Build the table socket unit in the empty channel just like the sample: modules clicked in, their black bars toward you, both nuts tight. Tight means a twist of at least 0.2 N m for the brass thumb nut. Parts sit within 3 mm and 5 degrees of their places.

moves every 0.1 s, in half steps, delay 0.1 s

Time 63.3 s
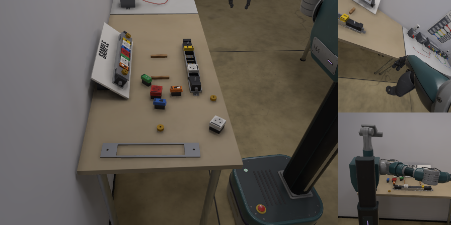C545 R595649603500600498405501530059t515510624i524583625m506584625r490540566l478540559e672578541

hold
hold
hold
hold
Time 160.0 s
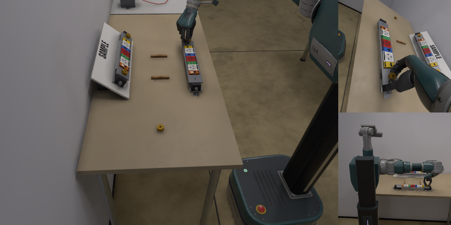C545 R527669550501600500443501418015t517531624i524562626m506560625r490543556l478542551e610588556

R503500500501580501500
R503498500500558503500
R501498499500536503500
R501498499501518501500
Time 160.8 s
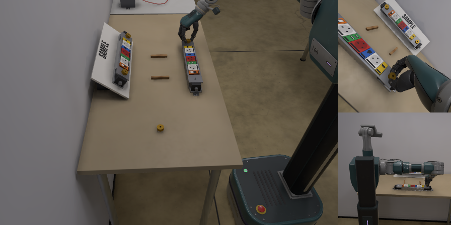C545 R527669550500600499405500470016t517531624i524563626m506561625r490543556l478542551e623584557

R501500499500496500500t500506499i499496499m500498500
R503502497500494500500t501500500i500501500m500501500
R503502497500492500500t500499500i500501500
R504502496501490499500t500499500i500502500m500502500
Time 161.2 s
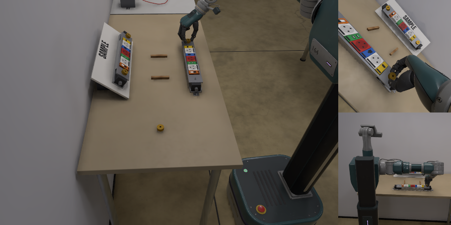C545 R527669550500600499406500467019t517529624i524564626m505562625r490543556l478542551e623584557

R504500496501484499500t500498500i500501500m500502500
R503498494500472500500t500495500i499504500m500506500r500499501l500499501
R501498496500450500500t499493500i499508499m501510500r500500503
R501496499500428500500i499506499m501510499r500499504l500499504
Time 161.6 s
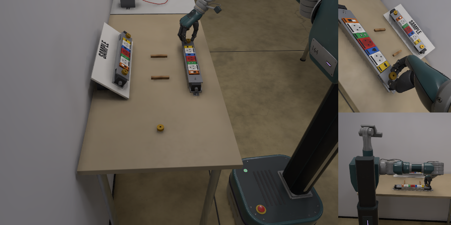C545 R528669550500600500413500451027t517526624i524568626m505567625r490543557l478541551e621585557

R499496499500408500500t499497500i500503500m501504500r500499503l500499503
R499496499500394500500t499499500r500497504l501499506
R499498499500388500500i500499500m500498500r500498504e387514478
R500498497500388500500i500499500m500499500r500498503l501499504
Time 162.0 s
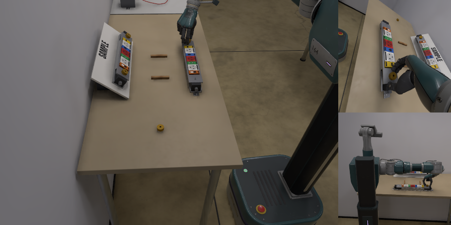C545 R527669550500600500465500406036t516522624i524573626m506573625r490540562l479540557e608589555

R500496497500388500500r500500502l500500502
R503498497501388499500r500500502l500500501
R503498497501388499500e409506454
R501498496501388499500
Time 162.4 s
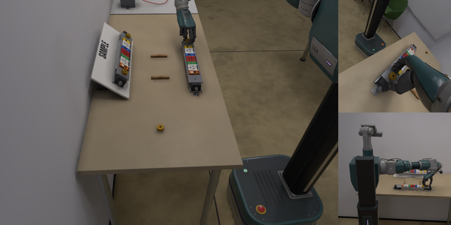C545 R527669550499600499546500411036t515522624i524572625m506572625r490540565l479539559e586592548

R501498499504388499500
R503500500504390499500
R503500500501388499500
R503500497501388499500
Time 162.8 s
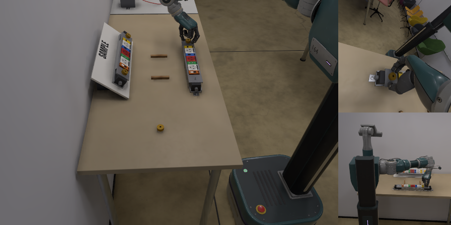C545 R527669550500600499596500473036t515522624i524572626m506572625r490540565l479539559e576590542

R503500497503388500500
R501498499501388501500e522482517
R501498499501390501500
R503498497501390501500
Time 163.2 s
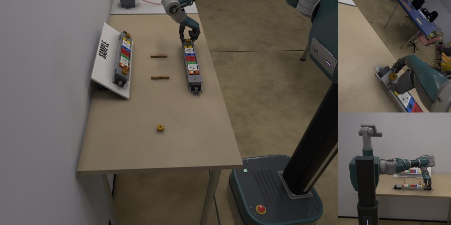C545 R527669550500600499584500554036t515522624i524572626m506572625r490540565l479539559e579587544

R503498497500390500500
R503498497500390500500
R503500497501390501500
R504500496501390501500
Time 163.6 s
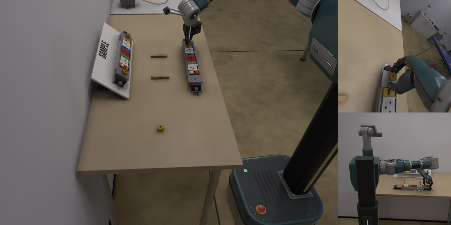C545 R527669550500600500518500598036t515522624i524572626m506572625r490540565l479539559e592586551

R503500497500390500500
R503500500499390501500
R503500500499390501500
R504498501500392503500
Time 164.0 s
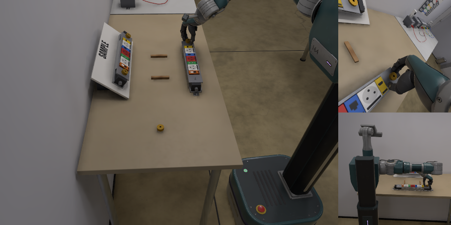C545 R527669550501600500440501580036t515522624i524572626m506572625r490540565l479539559e613589556

R504498501500402503500
R503500503499416501500
R500500503499440501500
R500500503497462503500
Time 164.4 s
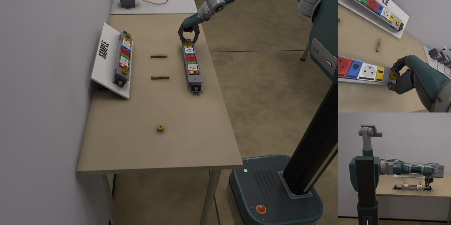C545 R528669550501600501403501523036t515522624i524572626m506572625r490540565l479539559e626588557

R501500501499482501500
R500498500
hold
hold
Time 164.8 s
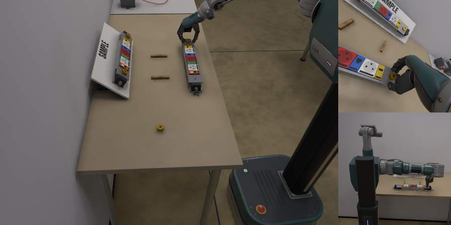C545 R527669550500600500401500511036t515522624i524572626m506572625r490540565l479539559e627587557

R501498499500502500500t500502500i500497500m500498500
R501498499500506500500t500508500i500492500m500492500e496492501
R501498499500514500500t500512500i500488500m500488500
R503498497500524500500t500511500i500489500m500488500
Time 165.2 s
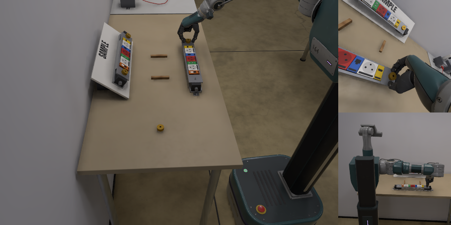C545 R527669550500600500401500515026t515526624i524567626m506567625r490540565l479539559e626587557

R501500496500544500500t500499500i500499500m500495500
R501502496500566500500t501506498i499495498m500497498
R501502496500582500500t503518493i498490496m499492495r500501498l500500498
R503500497500592500500t504530488i498485494m499487493r500500497
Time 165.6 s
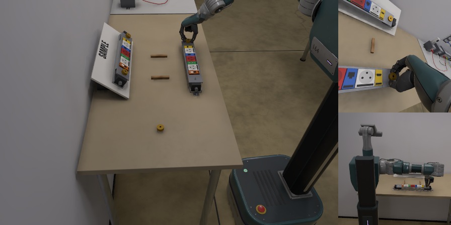C545 R527669550500600499414500550019t514529625i524563626m507563626r490540565l479539559e624587557

R500498497501598499500t505531487i497484494m499486493r500500497l501500497
R500498497501600499500t505530488r500500497
R499498499501598499500i497484494r500500497l501501498
R499498499501598499500r500500497l500500498
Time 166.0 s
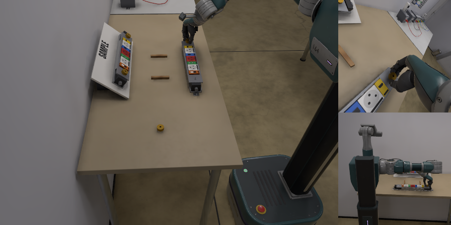C545 R527669550499600499468500595016t514530624i523562625m506561624r490540562l479539556e609588556

R499498499501600499500m500488495r500500497l500500498
R499498499501600499500
R499498499500598500500r500501498l500501498
R499498499500598500500
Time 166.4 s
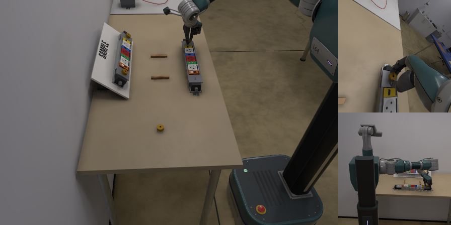C545 R527669550500600500540500592016t513530624i524561625m507562625r491540559l479540554e592589551

R499498499499598499500e441506471
R499498499499600499500t508530488m499486494r499501499l500501498
R497498500500600500500
R499500501500598500500
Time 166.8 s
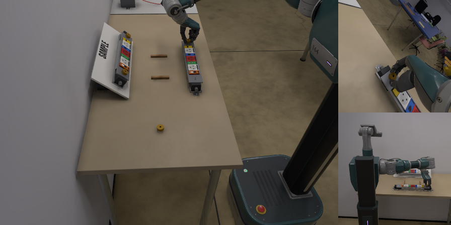C545 R527669550500600500591500542016t513531624i524562625m507562625r490541557l478541551e580591545

R499500501499598501500r500501499
R500498503499598501500
R501498501501600501500
R501500501501600501500
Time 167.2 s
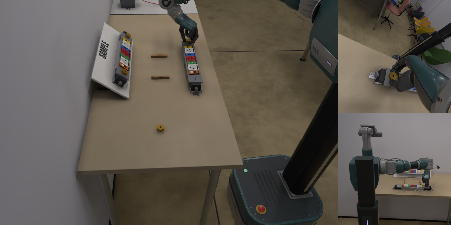C545 R527669550501600500596499471016t514531624i524562625m507562625r490542556l478541551e576594542

R503498503499598501500t508529488i497483494r500501500
R503498503499598501500
R503498503501600501500
R506498503501600501500
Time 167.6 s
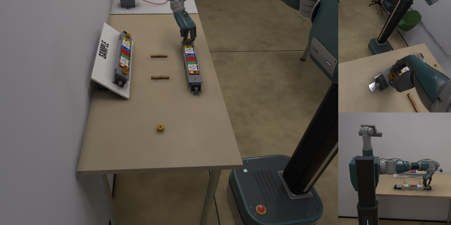C545 R527670550501600500553500415016t516531624i525563626m507561625r490543556l478541551e581596545

R506498503500600503500
R507498502500600503500
R507498502499600501500
R508500500499598501500
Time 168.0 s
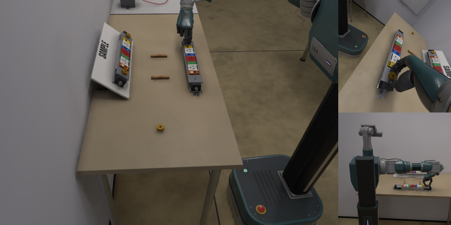C545 R527669550501600500482501402016t516531624i525563626m507561625r490543556l478541551e597592552

R507500499501598501500
R507498499501598501500
R509500497499590501500e563480508
R507500496499576501500e548488504
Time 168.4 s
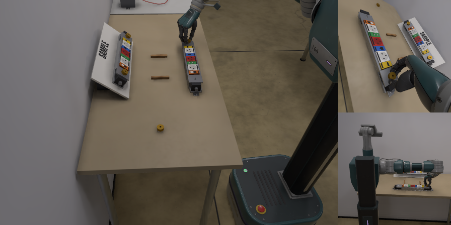C545 R527669550501600500422501438016t517531624i525563626m507561625r490543556l478541551e614585556

R506498494500554500500
R504498493500534500500
R504498493500516500500
hold
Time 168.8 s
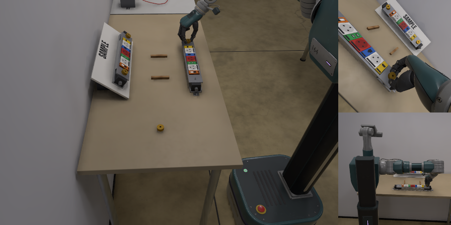C545 R527669550500600500405500469016t516531624i525563626m507561625r490543556l478541551e621582557

hold
R503498497
R503498497500500500500
Rt504529488i496481493m499488494
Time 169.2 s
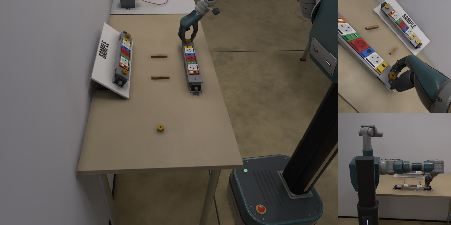C545 R527669551500600500405500470016t517531624i525563626m507561625r490543556l478541551e622582557

hold
R503498497
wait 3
Rt503528489i496482494m499489495
R503498494500496500500t501514496i498491498m499495498
R503500494500494500500t500499500i501500500m501500500
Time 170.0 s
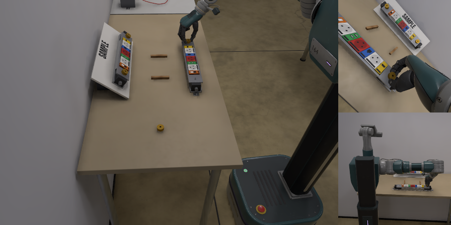C545 R527669550500600500405500469016t517531624i524563626m507561625r490543556l478541551e621582557

R503500494500492500500i501501500m500501500
R504500496500490500500t500499500i500502500m500502500
R504498496500484500500t500499500i500502500m500502500
R503496497500474500500t500497500i500503500m500503500
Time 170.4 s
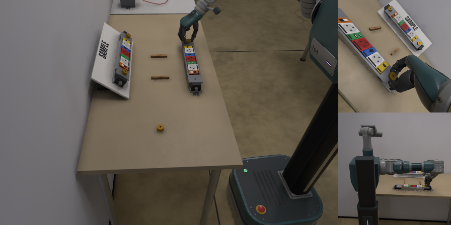C545 R527670550500600499407500463021t516529624i525566626m507563625r490543556l478541551e621582557

R503496497500450500500t500492500i499507499m500509500r500499504l501498502
R501496499500426500500t499494500i499506499m500509499l500498505
R499496499500406500500i499503499m500508499r500497504l500499504
R499498499501394501500m500502500r500499505l500501504
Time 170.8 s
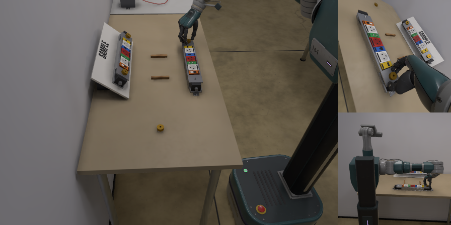C545 R528669550501600500431500428035t516522624i524572625m507572625r490542560l478539554e616585556

R499498499500390500500m500499501r500499505l501500504
R501498499500390500500r500501503l501499504
R501498499500388500500m500498500r500500502
R501498499501388499500e399520456
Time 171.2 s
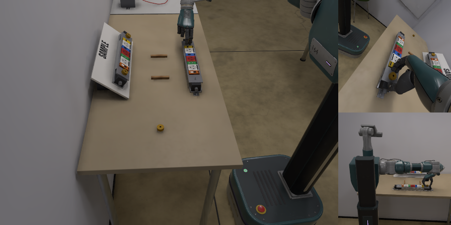C545 R527669550499600499505499400035t515522624i524572625m507573625r490541565l479539559e597592552

R500498497503388497500
R500496497503388500500
R503498497503390500500
R504498499503390500500
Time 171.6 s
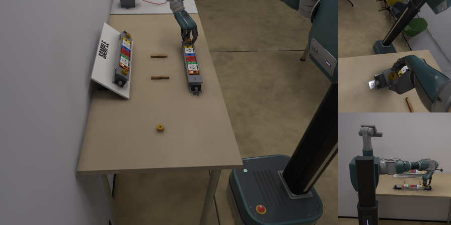C545 R527669550499600499577500437035t515522624i524572625m507572625r490540566l479539559e580595545

R501498499504388499500
R501500499504388499500
R501500499503388500500
R501498499501388501500e521482516
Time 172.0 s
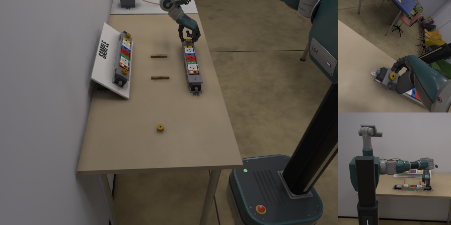C545 R527669550500600500599500514035t515522624i524572625m507572625r490540566l479539559e578593543

R501498499500388500500
R503500497501390499500
R504500499501390501500
R503498497501390501500
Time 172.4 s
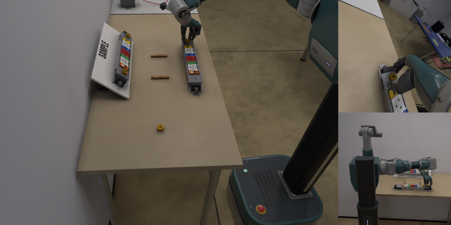C545 R527669550500600500556500583035t515522624i524572625m507572625r490540566l479539559e585590548

R503498497500390500500
R503500497500390500500
R504500499499390501500
R504498499499390501500
